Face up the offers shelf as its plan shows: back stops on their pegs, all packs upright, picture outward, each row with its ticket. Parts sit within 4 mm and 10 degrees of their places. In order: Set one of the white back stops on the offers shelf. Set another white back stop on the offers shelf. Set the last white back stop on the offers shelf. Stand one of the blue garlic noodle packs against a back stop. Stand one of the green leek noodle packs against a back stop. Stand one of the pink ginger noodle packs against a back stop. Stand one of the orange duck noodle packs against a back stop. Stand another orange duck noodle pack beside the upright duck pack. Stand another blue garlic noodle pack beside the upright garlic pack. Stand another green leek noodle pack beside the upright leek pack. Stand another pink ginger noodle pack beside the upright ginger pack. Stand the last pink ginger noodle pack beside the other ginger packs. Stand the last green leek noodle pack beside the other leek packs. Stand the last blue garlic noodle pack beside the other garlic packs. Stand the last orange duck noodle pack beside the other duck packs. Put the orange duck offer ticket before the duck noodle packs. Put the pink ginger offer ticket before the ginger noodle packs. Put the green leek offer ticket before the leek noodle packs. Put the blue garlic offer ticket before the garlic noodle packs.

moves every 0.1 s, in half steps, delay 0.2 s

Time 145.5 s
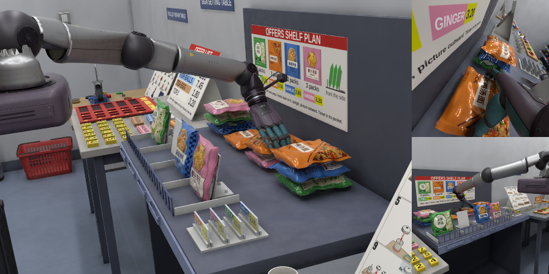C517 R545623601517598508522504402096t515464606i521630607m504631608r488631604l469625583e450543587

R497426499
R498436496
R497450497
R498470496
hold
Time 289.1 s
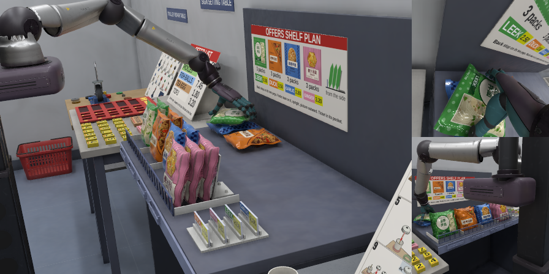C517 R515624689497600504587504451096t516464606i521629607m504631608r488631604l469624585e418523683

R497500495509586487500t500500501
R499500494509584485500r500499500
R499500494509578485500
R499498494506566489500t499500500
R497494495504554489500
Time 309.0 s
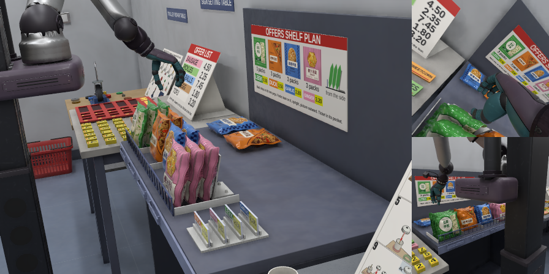C517 R462585673507600499594494533043t515518625i520576626m504576625r487576622l472578609e385464679

hold
hold
hold
R516510501500484500500t500492500i501508500m500508500r500508500l500508500
R538522507498466501500t500480500i501520500m500519501r500517501l501515499
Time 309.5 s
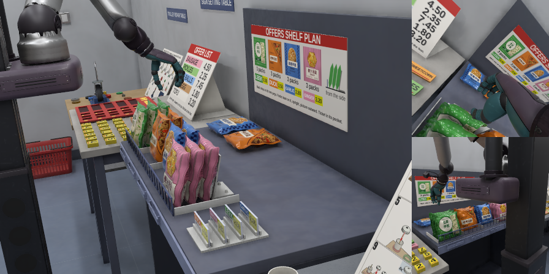C517 R462585673506600499594494533043t515518625i520576626m504576625r487576622l472578609e386464679

R561536514496446502500t500472499i500524500m500525501r500525501l499525493
R574544517497436503500t500469493i500533491m500535492r500534493l499527486e627546503
R580548516497430503500t501470488i500535481m500534484r500535484l498529479e631558501
R580550516497428503500t501474484i500528483e624568498
R580552516496426502500t499483488i500515489e618574494
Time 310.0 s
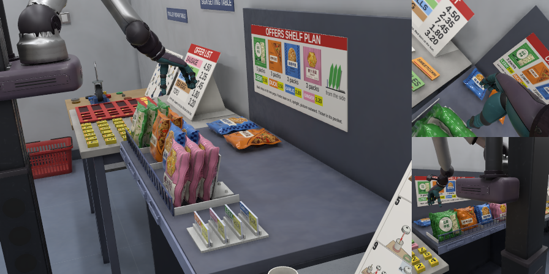C517 R473591676506600499580496561096t515486622i521608622m504609623r487609620l472607600e406471681

R580552516496426502500t499492492i500505496m500507495r500507494e610580491
R581552518496426502500t500497496l499504495e602586488
R581554518496426502500t500499498e594592485
R579554519497428499500l499503496e588598481
R579554519497428499500
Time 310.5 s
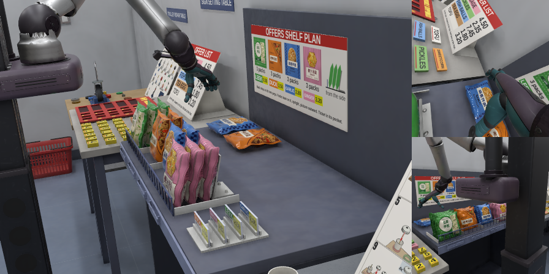C517 R490602681505600498537500593096t515464607i521630607m504630609r487630605l470623586e429488679

R576554518497430497500
R574554517497432497500
R564550515497442499500
R553544511499450498500
R538536507499464498500
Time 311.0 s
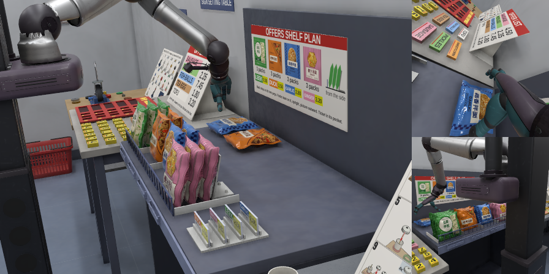C517 R507614685506600498486503599096t515464606i521630607m504630608r487631604l470623585e445509673

R526528503501476497500
R514518502
R504508500
R500502500500498500500
R499498498
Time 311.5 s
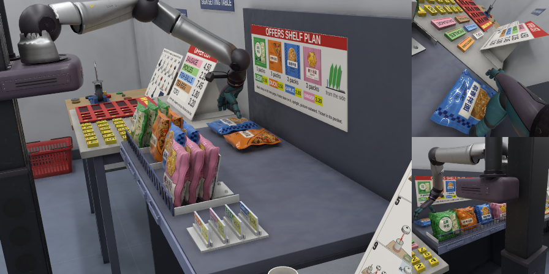C517 R514621687507600499465504593096t515464606i521630607m504630608r487631604l470623585e450520668

hold
hold
hold
R496524495502500499500
R493548494504500498500
R491562495
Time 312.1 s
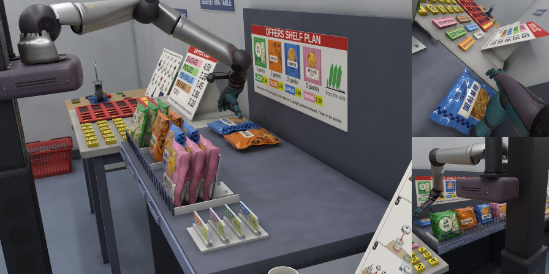C517 R514621687507600498464504593096t515464606i521630607m504630608r487631604l470623585e451521668

R494556496502502499500
R496538500501512502500
R496522502500528504500
R496508506500548504500
R494502507499568507500
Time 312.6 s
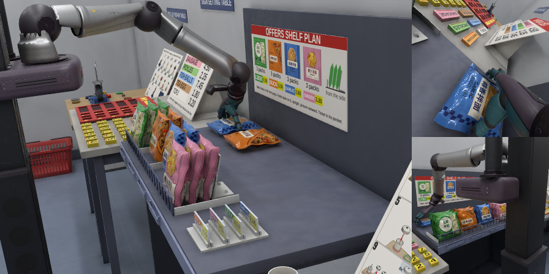C517 R513632687507600499467503595096t515464606i521630607m504630608r487631604l470623585e452527666

R494500507500580509500t501500500
R496500506502586508500
R497500503501588506500
R497500503502588504500r500500501
R499500503501588502500t502500500e467466533
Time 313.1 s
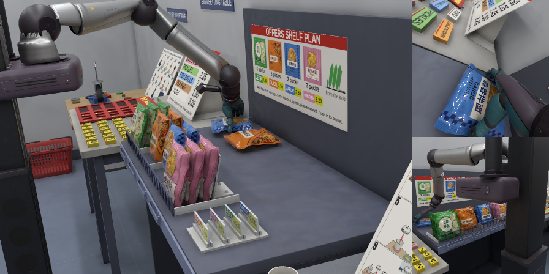C517 R513633688500600497518503598096t514463606i521630607m504630608r487631604l470623585e447519672

R499498503501588502500
R500498500500588500500
R502498499500588500500e462480533
R502498499500588500500t501501501
R503498501500588500500t500501501
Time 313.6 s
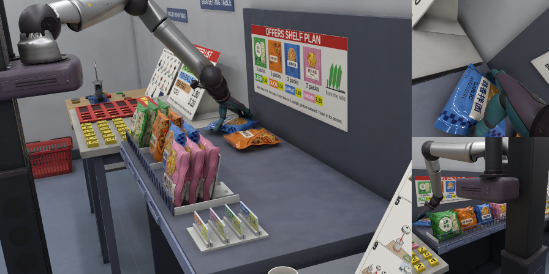C517 R513633689497600498574504567096t516463606i521630607m504630608r487631605l470623585e440512679

R504498500500588500500
R503498501500588500500
R504498500500590500500
R504498498500588500500r500499500
R503498497501588502500
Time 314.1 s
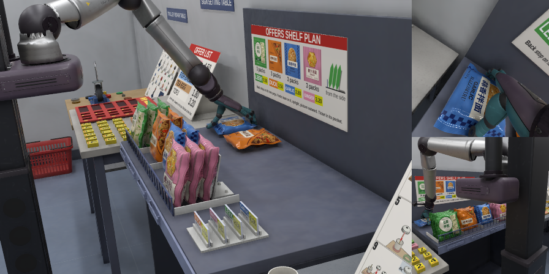C517 R514633690496600501599504509096t516463606i521630607m504630608r487631605l470624585e438508680

R503498497503588501500
R501498497506588499500e511524495
R500498496509586496500t499501501
R500498496509586491500
R501498493510586489500t499500500
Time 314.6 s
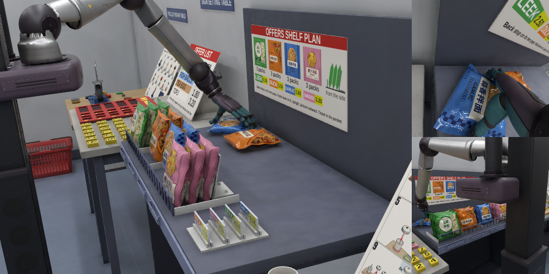C517 R515633690498600506584505447096t516464606i521630607m504630608r487631604l470624585e440511679

R500498496509584487500
R499498494508580488500
R498498496506568489500
R499494494505554491500t501500500
R500478496504534494500
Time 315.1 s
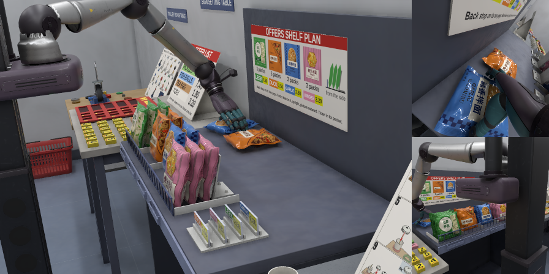C517 R515632689512599510539505408096t515464606i521630607m504630608r487631604l470624585e440519680

R500458496
R499436498
R498426496e496438495
R498432496e497446495
R498448496e499460494
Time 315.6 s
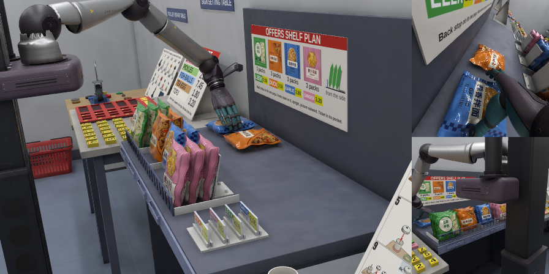C517 R516625689517598510520506402096t515464606i521630607m504630608r487630604l470624585e439514680

R498470496
hold
hold
hold
R490492493506516504500t500504504i500493506m500494505r500494505l502494507
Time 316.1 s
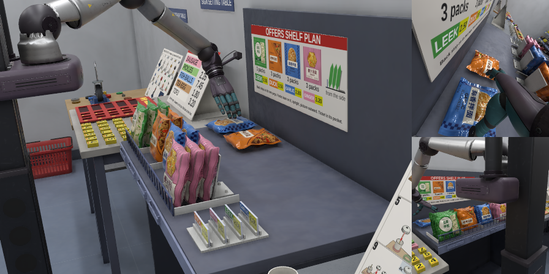C517 R516617688517598509520506402096t515464606i521630607m504630608r487630604l470624585e439508679

R482488489513530505500t500512510i500487511m500488510r500488510l502489511
R471482485523546507500i500487510m500488509l502489511
R466480483529556506500t500510507i500485510m500488509r500489509l501489509
R463478482533560505500t500506504i500485509m500488508r500488508l500489508
R461478483534562502500t500504503i500486507m500488507r500488507l500490506
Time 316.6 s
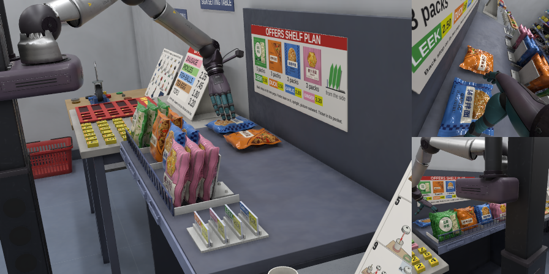C517 R512615687517597516497517401096t515475616i521616619m504618618r488618615l472612597e441503675

R460478481535562499500t500504502i500487504m500487504r500486504l500489506
R459478482534564497500t500505502i500490501m500487501r500487502
R459478482534562493500t500509504i500487500m500488500r500487500l500497502
R458480484533562489500t500512505i500489500m500488500r500488500
R456482485532562488500t500511504i500490500m500487500r500489500l500499501e470444496
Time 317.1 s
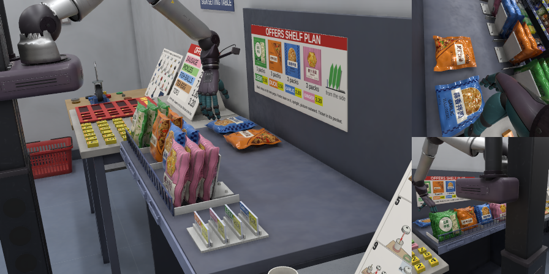C517 R504611684529591530456541420096t515484621i521595625m504598625r488598622l472598605e442490668

R456484485528562485500t500510502i500495500m500495500r500495500l500492503e454452515
R458486484527562481500t500508500i500497500m500495500r500495500l500491504e446462527
R460488485524558480500t500511500m500497500l500491503e446468527
R465492487519550480500t500511500e451476527
R471496489517542484500t500503500i500498500m500499500e459486526
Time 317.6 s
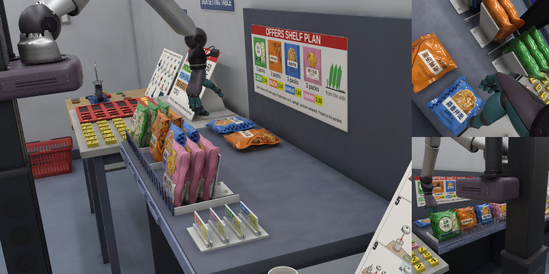C517 R496607682553579529434561457070t515500624i521585625m504586625r488586622l472590609e433480670

R479500492511532486500t500512501i500492500m500496500e471494522
R486504493507522490500t500503500i500498500m500499500e480502518
R491504495t500515499i500494500m500496500e490504511
Rt500499499i500505500m500502500
Ri500504500
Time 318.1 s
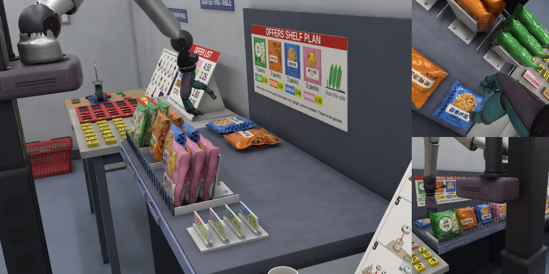C517 R492607680566571522432570477054t515512625i521580625m504582625r488585622l472587610e427478674

R497500497
hold
hold
Rt500499500
hold
hold
R499500498
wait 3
R504526498502502499500e509526514
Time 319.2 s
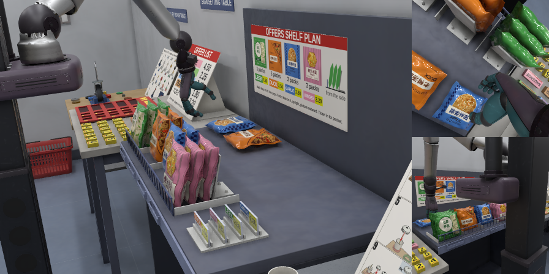C517 R492608680567571522432570477060t515509624i521584625m504584625r488585622l472587610e427478674

R508554498e519548518
R513578499502500499500e534564515
R515580500e539566508
R526560503501500497500e534558506
R535538508e523550507
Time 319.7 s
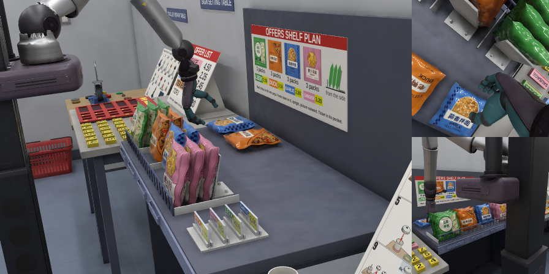C517 R494619681567571522432570478060t515509624i521584625m504584625r488585622l472587610e431487677

R547518516502500499500e517544508
R553506515
R558500515
R560498514
R552496513502500495500
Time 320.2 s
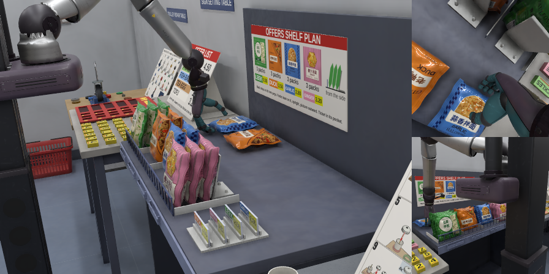C517 R504624684567571522433571479060t515509624i521584625m504585625r488585622l472587610e435496678

R543494511504500489500
R531492510505500487500
R522492505505500487500
R512494501504500489500
Rr500499500
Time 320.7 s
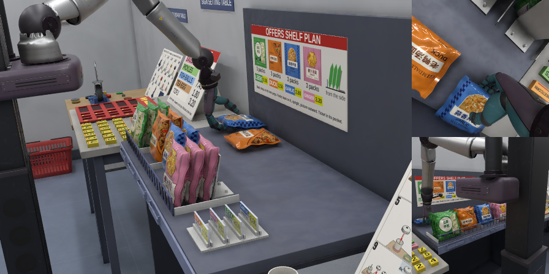C517 R513623687571566523437575480060t515509624i521585625m504585625r488586622l472587610e437500678

R501496497
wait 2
Rl500501499
Rr500498500
R501498497l500500499
Rl500499500
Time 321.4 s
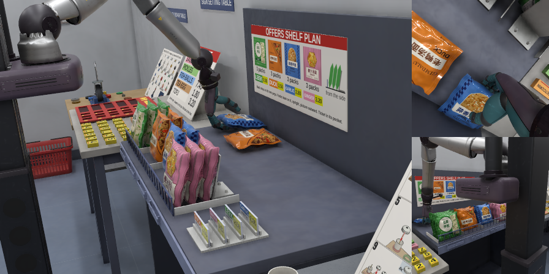C517 R514623687573564524439577481060t515509624i521585625m504585625r488585622l472588609e437499677

hold
R499498498
hold
Rl500499501
hold
Rt500505500i500495500m500495500r500499500
Rr500500499l501500500
Rt500505500i500495500m500495500r500501500l500501500
Rt500504500i500501500m500501500r500501500l500501500
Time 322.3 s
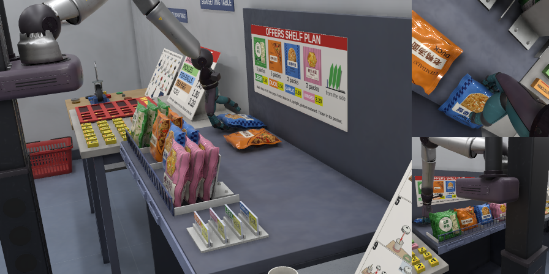C517 R514623687573564524439577481056t515511624i521582626m504583625r488584622l472587610e437499677

Rt500504500
Rl500501500
Rt500503500
Rt500503500
Rt500503500l500501500
